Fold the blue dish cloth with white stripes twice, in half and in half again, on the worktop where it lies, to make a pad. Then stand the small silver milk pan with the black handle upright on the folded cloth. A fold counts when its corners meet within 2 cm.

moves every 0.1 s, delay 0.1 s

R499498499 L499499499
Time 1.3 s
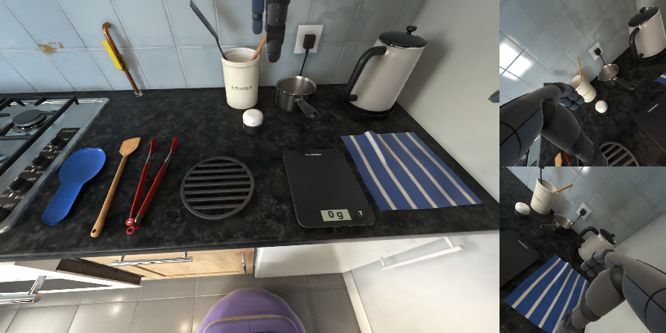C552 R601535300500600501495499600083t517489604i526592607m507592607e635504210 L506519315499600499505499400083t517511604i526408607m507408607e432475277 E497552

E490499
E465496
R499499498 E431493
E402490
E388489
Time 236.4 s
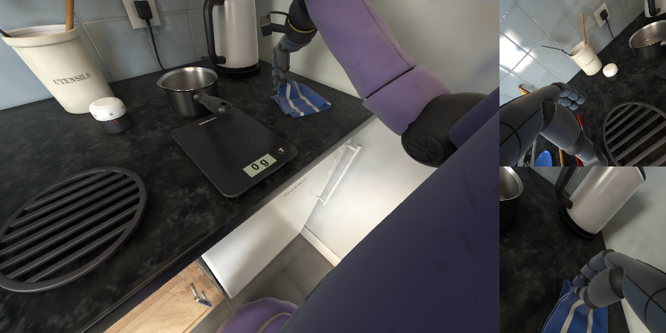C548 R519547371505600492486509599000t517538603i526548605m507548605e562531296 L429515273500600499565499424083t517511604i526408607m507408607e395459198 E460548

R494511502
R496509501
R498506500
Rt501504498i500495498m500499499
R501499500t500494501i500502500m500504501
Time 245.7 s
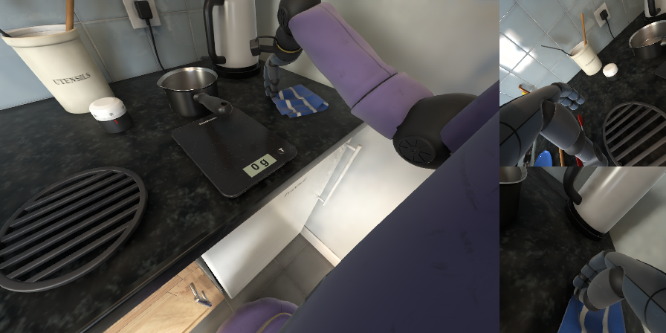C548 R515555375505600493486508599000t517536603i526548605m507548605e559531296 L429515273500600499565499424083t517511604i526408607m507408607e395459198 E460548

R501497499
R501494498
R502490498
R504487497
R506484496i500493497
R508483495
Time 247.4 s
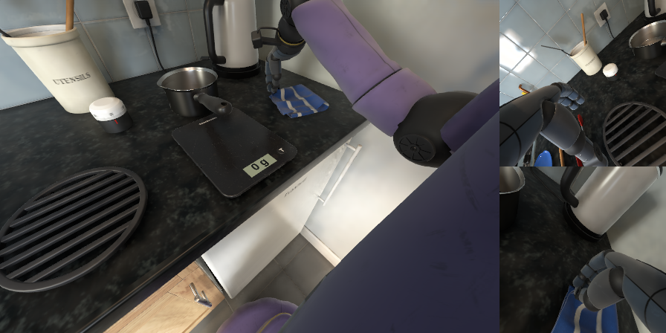C548 R516552374505600492486508599000t517536603i526548605m507548605e559531296 L429515273500600499565499424083t517511604i526408607m507408607e395459198 E460548

Rt501504499i500496498m500499500
R501498499t500495501i500503500m500505501
R501494499t500489502i500508501m500508501
R501491499t499488502i500509501m500509501
R500487499t499489502i500508501m500508501
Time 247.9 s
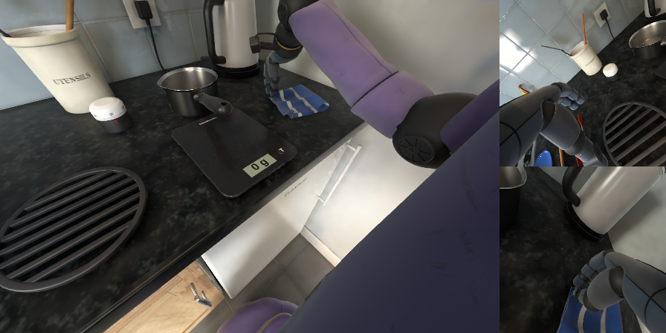C548 R515553374505600493486508599003t517532604i526551606m507551606e559531296 L429515273500600499565499424083t517511604i526408607m507408607e395459198 E460548

R500484499i500505500m500505500
R499485499t500496500i500503500m500503500
R498488498
R498493498
hold
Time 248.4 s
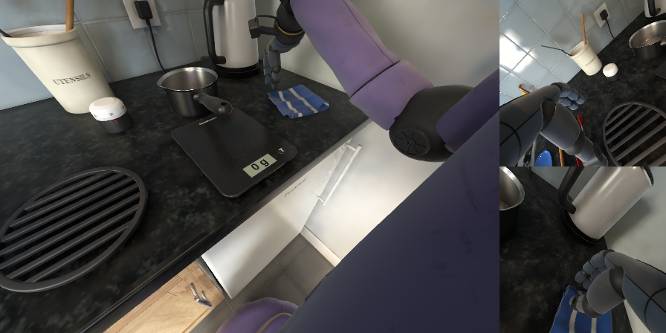C548 R514547374505600493486508599023t516521606i526559606m507559606e558530298 L429515273500600499565499424083t517511604i526408607m507408607e395459198 E460548

hold
hold
R500504500502496495500t501503500i500498500m500499500
R500510502504492490500t501507499i500496499m500498500
R499513502504491488500t500503500i500499500m500499500
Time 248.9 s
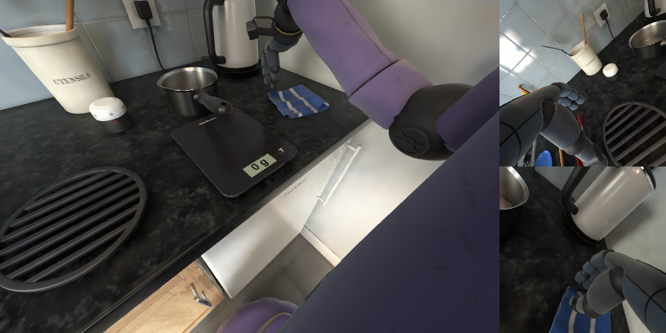C548 R514548375510599495482506598021t517522606i526559606m507559606e558530298 L429515273500600499565499424083t517511604i526408607m507408607e395459198 E460548

R498512501503491489500t500506499i500496499m500498500
R498508500502494493500t499500500i500499500m500499500
R500504499t500505499i500495499m500498500
Rt500499500i500499500m500500501
R501500499t501506499i500496499m500498500
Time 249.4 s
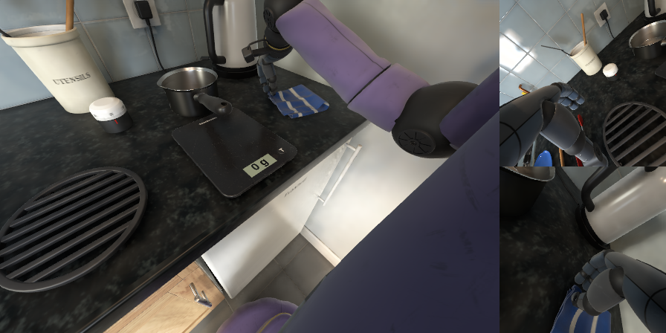C548 R514553376523597501473506596012t517528605i526555606m507555606e559529299 L429515273500600499565499424083t517511604i526408607m507408607e395459198 E460548

Rt500499500i500499500m500501500
Rt500504499i500496499m500498500
R500498499t500498500i500499500m500500501
Rt500504499i500496499m500498500
Rt500498502i500499501m500499501
Rt500501500i500498499m500499500
Rt500496501i500501500m500501500
Rt500499500i500500501m500500501
Ri500500501m500500501
Rt500503500i500498500m500499500
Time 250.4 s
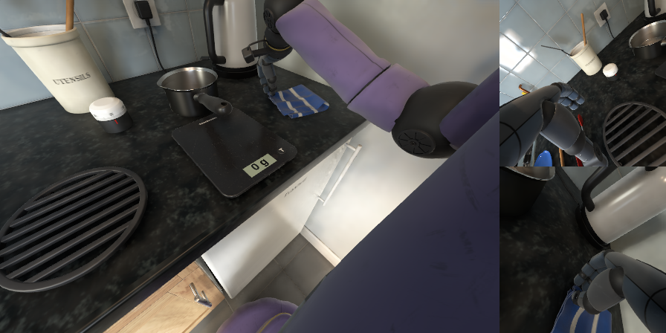C548 R513553376523597501473506596009t517528605i526553607m507553607e559529299 L429515273500600499565499424083t517511604i526408607m507408607e395459198 E460548

Rt500502501i500497500m500497500
Rt500503499i500496498m500497499
Rt500499500i500499500m500499500
Rt500504499i500497499m500498500
Rt500507498i500495498m500498499
Rt501511497i500493497m500496499
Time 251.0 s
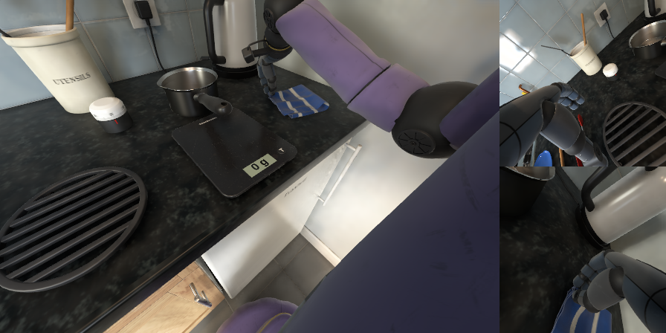C548 R513553376523597501473506596002t517532605i526549606m507549606e559529299 L429515273500600499565499424083t517511604i526408607m507408607e395459198 E460548

Rt501510497i500493497m500497499
R500498498t501508497i500493497m500498499
Rt501508497m500498499
R501499498
hold
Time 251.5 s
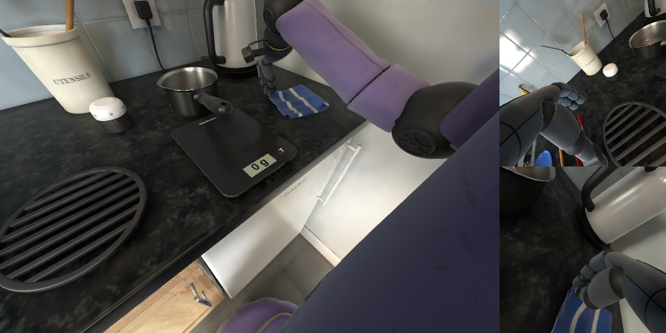C548 R513553375523597501473506596000t517538603i526546605m507546605e559529299 L429515273500600499565499424083t517511604i526408607m507408607e395459198 E460548

Ri500493497
Rm500498499
hold
R500498499
R501495499
R502492498
R504488497
R506485496
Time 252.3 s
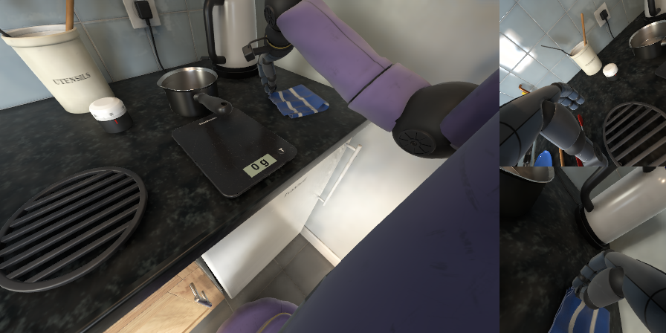C548 R514552375523597501473506596000t517538603i526545605m507545605e559529299 L429515273500600499565499424083t517511604i526408607m507408607e395459198 E460548

R508484495
R508484495
R498502500t500498503i500498502m500498502
Ri500499502m500499502
Rt500497501i500501501m500501501
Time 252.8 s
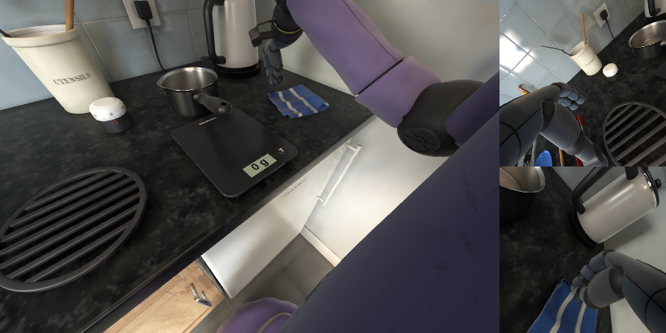C548 R517546374523597501473505596000t517538603i526545605m507545605e560529299 L429515273500600499565499424083t517511604i526408607m507408607e395459198 E460548

Rt501507497i500494497m500497498
Rt501511496i500491496m500495498
R500500499502500499500t501514495i500490495m500494498
R496502500508498496500t501506497i500496497m500499499
R494505500511497495500t500495500i500505500m500506500
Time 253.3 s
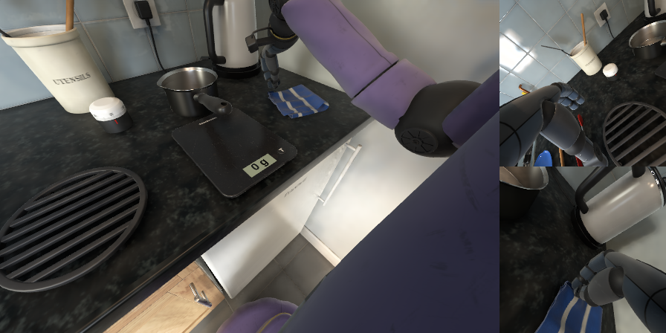C548 R515548375524597502473505596000t517537605i526544606m507544606e560529299 L429515273500600499565499424083t517511604i526408607m507408607e395459198 E460548

R495507501507498497500t500486501i500513500m500508500
R497509501m500509500
R499508501m500508500
R500506500
R500504499m500502500
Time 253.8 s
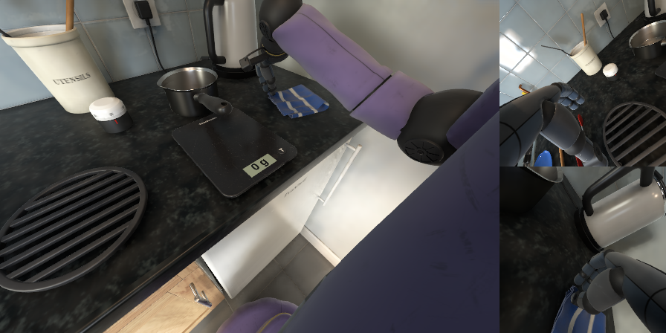C548 R513552376528595512470497595012t517526606i526554606m507554606e560531297 L429515273500600499565499424083t517511604i526408607m507408607e395459198 E460548

hold
R501500499
hold
hold
R501499498t500502499i500498500m500498500
R501499497t500504499m500499500
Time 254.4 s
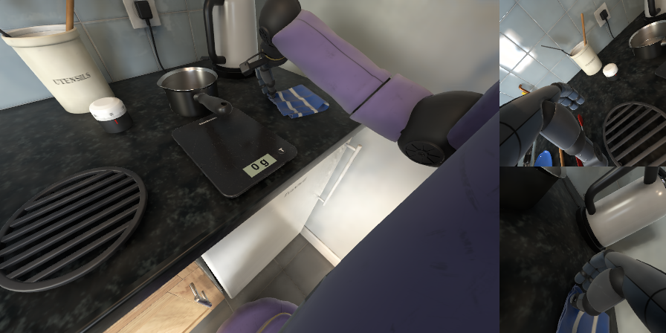C548 R513554376528595512470497595017t517524606i526557606m507557606e560531297 L429515273500600499565499424083t517511604i526408607m507408607e395459198 E460548

R502499496t501509498i500496499m500498500
R502498496t500504500i500496500m500496500
R501498497i500496500m500496500
R501499497t500501501i500496500m500496500
R501499496i500496500m500496500
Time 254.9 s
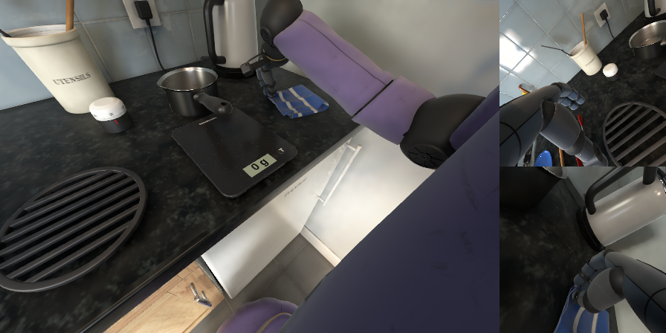C548 R514554375528595512470497595006t517530605i526552606m507552606e561532296 L429515273500600499565499424083t517511604i526408607m507408607e395459198 E460548

Rt500503500i500496500m500496500
R501499498t500504500i500496500m500496500
Rt500504500i500496500m500496500
Rt500504500i500495500m500495500
Rt500505500i500495500m500495500
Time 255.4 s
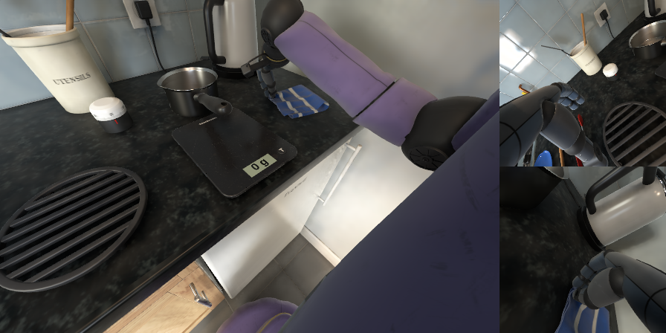C548 R514554374528595512470497595000t517532606i526547607m507547607e562532295 L429515273500600499565499424083t517511604i526408607m507408607e395459198 E460548

Rt500506500i500494500m500494500
Rt501505499i500497499m500498499
Rt502512496i500493496m500495497
Rt502518493i500489494m500493496
Rt503520493i500487494m500492497
Rm500492497
hold
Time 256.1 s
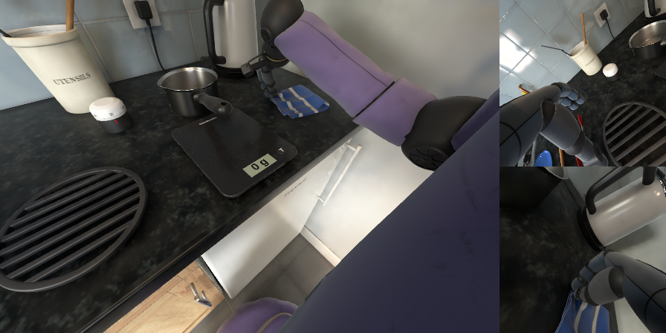C548 R514554374528595512470497595000t515535606i526544607m507544607e561532296 L429515273500600499565499424083t517511604i526408607m507408607e395459198 E460548

Rt503518493
hold
R501498499
R501495499
R501492499
R501490499
R501489498
R502488497
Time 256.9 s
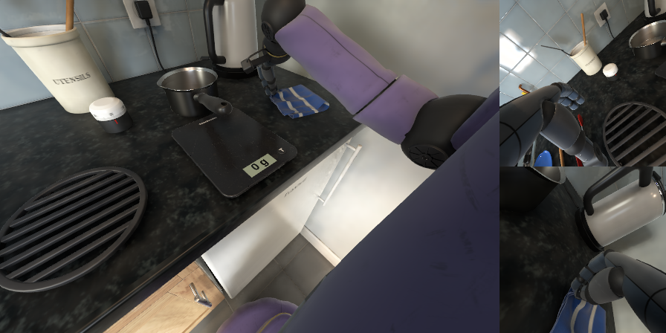C548 R514552374528595512470497595000t515536606i526543607m507543607e562532296 L429515273500600499565499424083t517511604i526408607m507408607e395459198 E460548

R502491498
R501495498
hold
hold
R499504501
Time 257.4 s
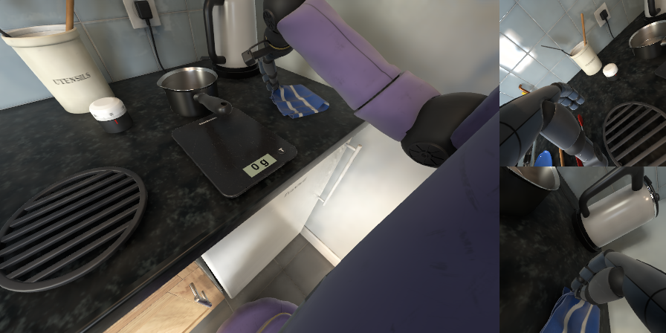C548 R514549373528595512470497595000t515536606i526543607m507543607e562531296 L429515273500600499565499424083t517511604i526408607m507408607e395459198 E460548

R498508502
R498509502
R499507501
R500505500
R501503499i500489494
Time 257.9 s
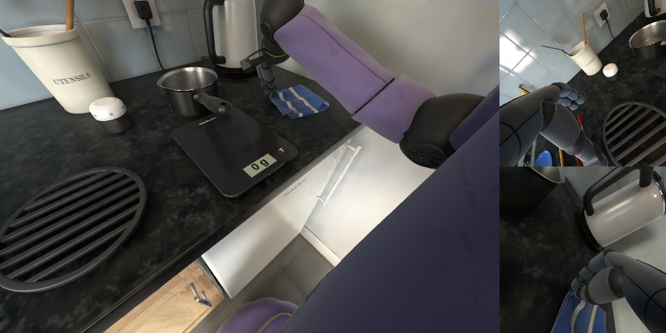C548 R513553374528595512470497595000t515536606i526543607m507543607e561532296 L429515273500600499565499424083t517511604i526408607m507408607e395459198 E460548

Rt503512495i500493495m500497497
R500499500t502503498i500500498m500501499
R500498501t502492499i500509499m500507499
R500498502t502495500i500506500m500505500
R500498502t502488500i500512500m500509500
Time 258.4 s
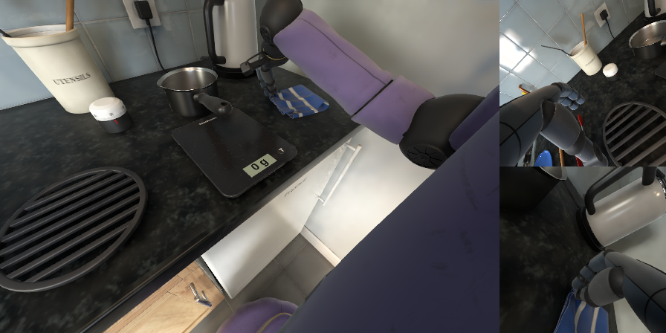C548 R513554375528595512470497595000t515535605i526546606m507546606e561532296 L429515273500600499565499424083t517511604i526408607m507408607e395459198 E460548

R500497502t501493500i500507500
R500497501t500491500i500508500m500508500
R500497501t500495500
R500495500t500496500i500504500m500504500
R500492498
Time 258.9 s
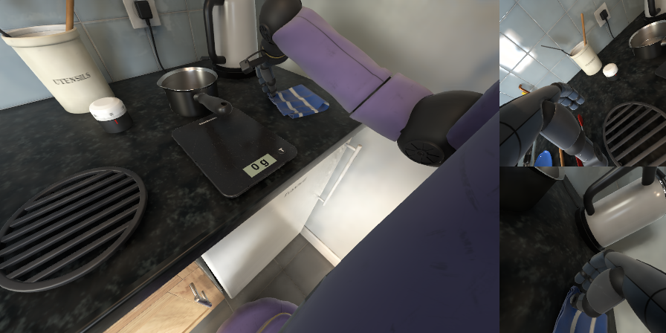C548 R513553376528595512470497595018t517523605i526557607m507557607e560531297 L429515273500600499565499424083t517511604i526408607m507408607e395459198 E460548

R501487497
R501482497
R502479496
R502478495
R502485496
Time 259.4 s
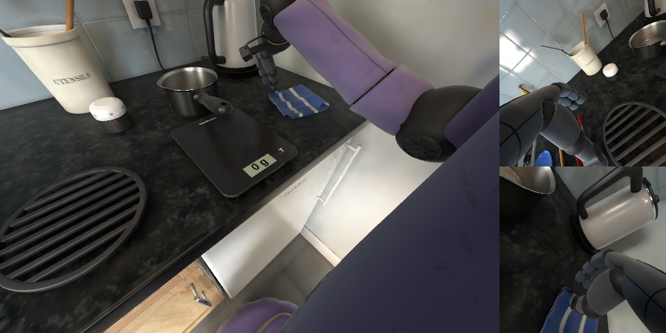C548 R513547375528595512470496595023t517521605i526560607m507560607e560530298 L429515273500600499565499424083t517511604i526408607m507408607e395459198 E460548

hold
hold
hold
R502499492502504502500
R503500485504508505500t500499500i500501500m500501500
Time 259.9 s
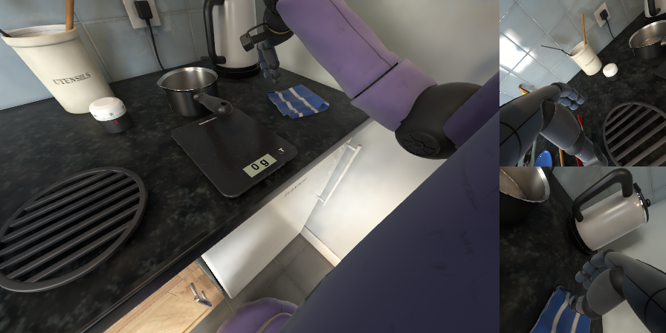C548 R514543374528595512470497595023t517521605i526560607m507560607e560530299 L429515273500600499565499424083t517511604i526408607m507408607e395459198 E460548

R504501479505511507500
R505501477506513507500i500501500m500501500
R505501476506513508500t500499500
R505501476506513508500i500501500m500501500
R506502477506513508500
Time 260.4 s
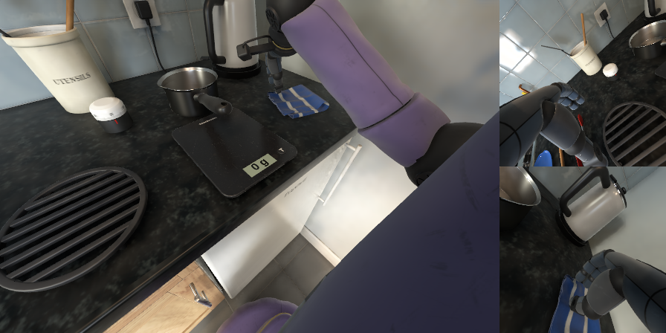C548 R515544364519597516491485598025t517520605i526561607m507561607e562536288 L429515273500600499565499424083t517511604i526408607m507408607e395459198 E460548

R505502477506513508500t500499500e504509478
R505501477505513508500e508506483
R505502478505512507500e510505487
R504502482504510506500e507504488
R503500486503507505500e502504489
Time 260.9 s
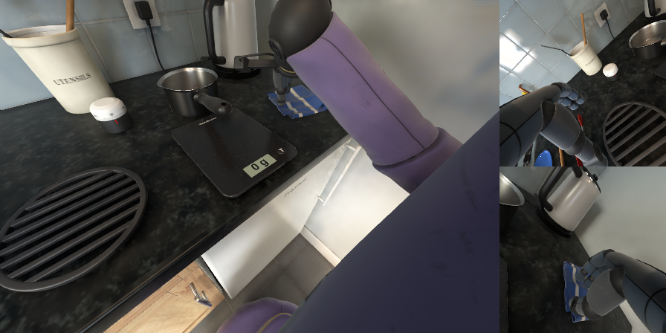C549 R520550351509597524520475595027t517519605i526562607m507562607e566545276 L430519273500600499564499423083t517511604i526408607m507408607e396463198 E460548

R502499492502504502500
hold
R501499499500500500500
hold
R501499499500499500500t500499500i500501500m500501500
R501500499500496497500
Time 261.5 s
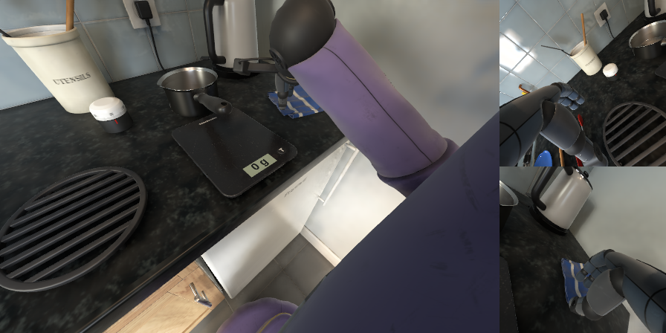C549 R520550348507596525525474593027t516519605i526562607m507562607e567546273 L430519273500600499564499423083t517511604i526408607m507408607e396463198 E460548

R502500499499492494500
R503500499499488492500
R503501499499486491500
R503501498499486490500
R503500498499486490500
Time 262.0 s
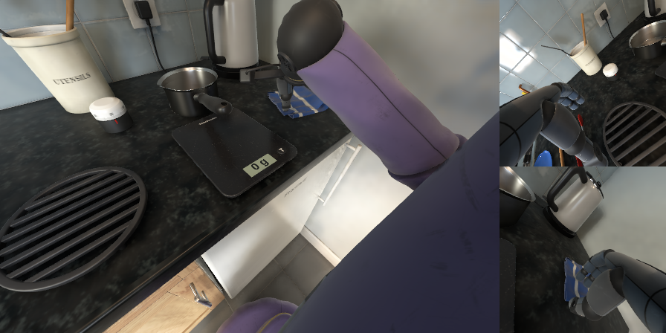C549 R521551348514596526507473596028t516518605i526562607m507562607e572545274 L430519273500600499564499423083t517511604i526408607m507408607e396463198 E460548

R503500498499486491500
R504501498499486491500t500499501
R504501498499486491500
R504500499499485490500t500499500
R503501498498486490500
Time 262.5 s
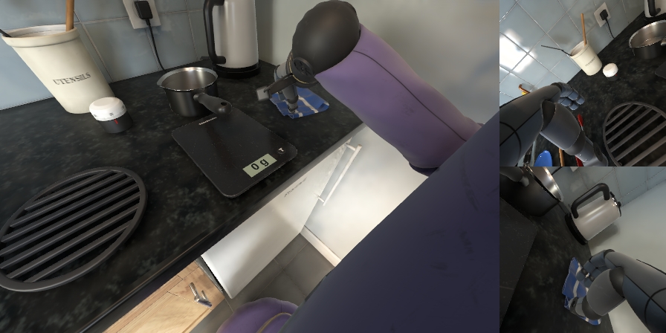C549 R523551347523593529477476594029t516518606i526562607m507562607e581542278 L430519273500600499564499423083t517511604i526408607m507408607e396463198 E460548

R503501498498486491500i500501500m500501500
R503501498499486491500
R504501498499487491500e515490511
R503506498499490494500
R502511499500494497500
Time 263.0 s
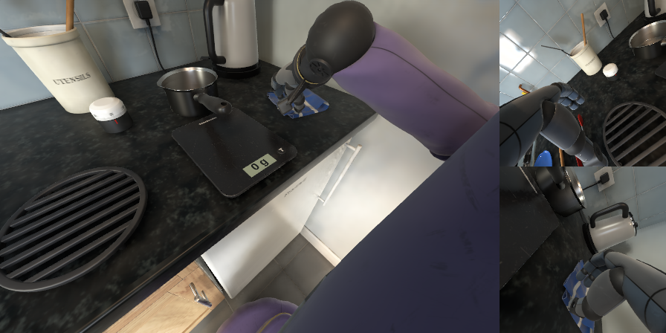C549 R525552347532589534450485585030t516517605i526563607m507563607e589538283 L430519273500600499564499423083t517511604i526408607m507408607e396463198 E460548

R501509499500497498500
hold
hold
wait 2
R500502499501500501500
R500504499502499501500
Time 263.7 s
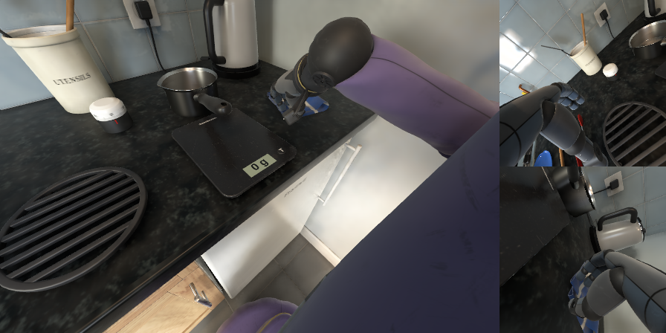C549 R525556347533588536444488582031t516517605i526563607m507563607e591537283 L430519273500600499564499423083t517511604i526408607m507408607e396463198 E460548

R501503499502499501500
hold
hold
hold
R500500499
R500501499
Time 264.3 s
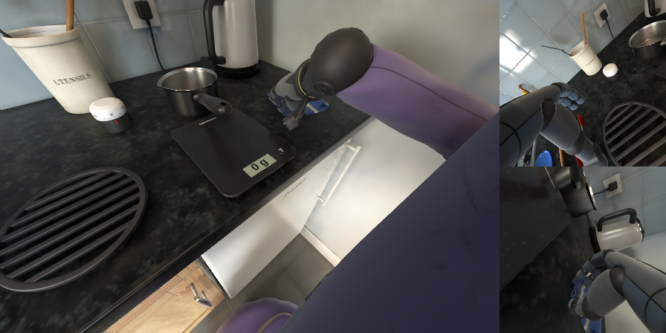C549 R525558347531587538444485581031t516517605i526563607m507563607e592537282 L430519273500600499564499423083t517511604i526408607m507408607e396463198 E460548

R500501499501499500500
R500501500
R501501500
Rt501500500
R500499499
hold
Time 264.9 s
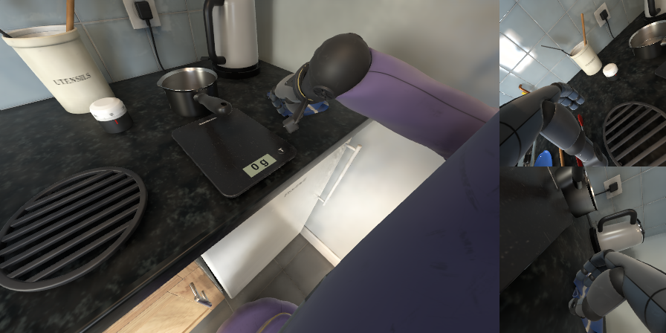C549 R525559347531587539443484581031t516517605i526563607m507563607e593537281 L430519273500600499564499423083t517511604i526408607m507408607e396463198 E460548

hold
R501499499
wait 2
Rt502500501
R502498500500502500500
R502497500500504500500
R502498501500504500500t501499500
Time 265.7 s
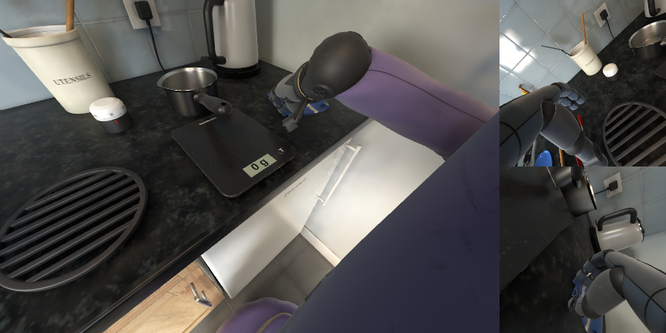C549 R525558347531587538444485581030t517518606i526563607m507563607e592538281 L430519273500600499564499423083t517511604i526408607m507408607e396463198 E460548

R502498501499504499500t500499500
R501498501499503499500t499500500
hold
R500499499
hold
R500499499499500500500
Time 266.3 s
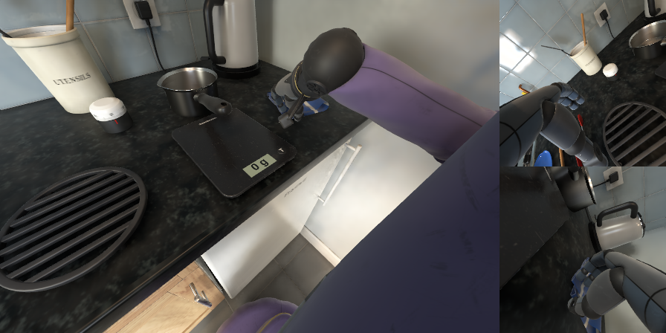C549 R526558348534587535449486585031t517517606i526563607m507563607e590538282 L430519273500600499564499423083t517511604i526408607m507408607e396463198 E460548

R500499499497500499500
R500499500495500498500
R500500500496500498500
hold
hold
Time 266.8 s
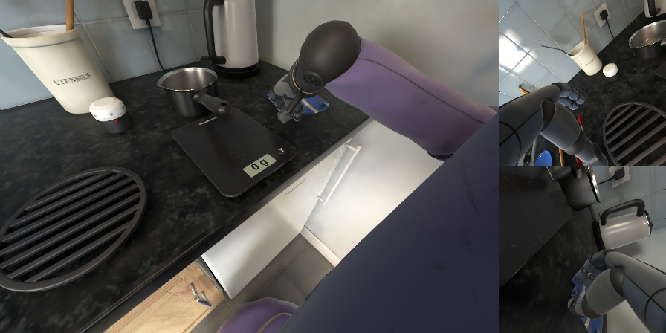C549 R525558348536588530448492585030t517517606i526563607m507563607e588538283 L430519273500600499564499423083t517511604i526408607m507408607e396463198 E460548

hold
R501499499500501500500t500504499i500498499m500499499
R502499498500502500500t500507499i500496499m500498500
R502499498t500503500i500499500m500499500
R502499498501501500500t500504499i500497500m500499500
R501499498t500499500m500498500
Rt500502500m500499500
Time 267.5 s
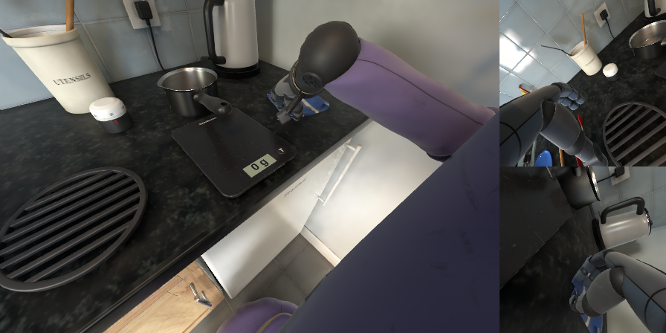C549 R526558348537588530450492586024t517522606i526562606m507562606e588538283 L430519273500600499564499423083t517511604i526408607m507408607e396463198 E460548

Rt499499500m500498500
Rt500502500i500498500m500499500
Rt500505499i500496499m500498500
R501499499
R502499499501498501500t500505499
R502499498503496502500i500497499m500499500
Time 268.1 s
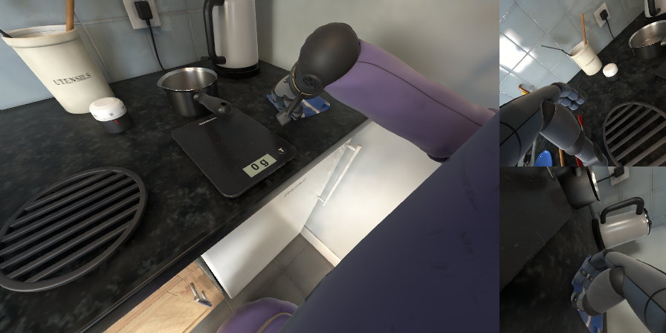C549 R526559348537588530450491586015t517527605i526558606m507558606e588539283 L430519273500600499564499423083t517511604i526408607m507408607e396463198 E460548

R502499497503496502500
R502499497502498501500
Rt500502500i500497500m500499500
hold
hold
Rt500502500i500498500
